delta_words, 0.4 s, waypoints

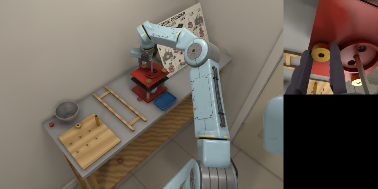R 25 753 880, 0 100 0, 96 0 -27, 27. Base. Camera 1705, 0 74 67, 100 0 0

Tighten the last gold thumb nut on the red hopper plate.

R left 5 near 6 cw 35 close 27 B500500500
